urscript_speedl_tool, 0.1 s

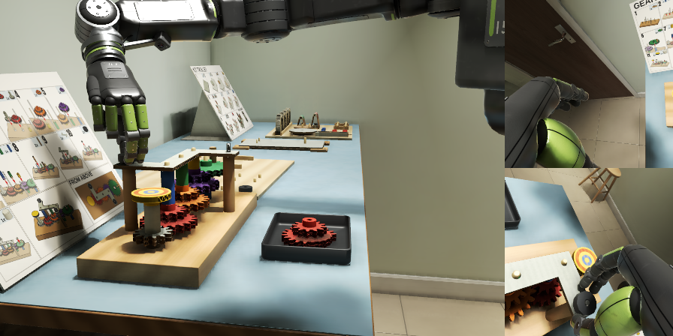R -185 136 778, 0 100 -1, 47 -1 -88, 33, tips 15 23 124, 23 71 125, 7 71 125, -10 40 66, -21 39 60. L 33 -165 589, 0 100 0, 93 0 36, 96, tips 15 12 123, 21 -106 124, 4 -106 125, -13 -107 122, -28 -104 102. Base. Camera 1108, 0 20 98, 100 0 0

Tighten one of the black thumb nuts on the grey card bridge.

speedl(in_tool([0.000, 0.000, 0.000, 0.00, 0.00, 0.00]), a=5) # right
rq_move(170) # right
set_thumb([0.000, 0.000, 0.000]) # right
set_index([0.000, 0.000, 0.000]) # right
set_middle([0.000, 0.000, 0.000]) # right
set_ring([0.000, 0.000, 0.000]) # right
set_little([0.000, 0.000, 0.000]) # right
speedl(in_tool([0.000, 0.000, 0.000, 0.00, 0.00, 0.00]), a=5) # left
rq_move(0) # left
set_thumb([0.000, 0.000, 0.000]) # left
set_index([0.000, 0.000, 0.000]) # left
set_middle([0.000, 0.000, 0.000]) # left
set_ring([0.000, 0.000, 0.000]) # left
set_little([0.000, 0.000, 0.000]) # left
set_base([0.000, 0.000, 0.00])
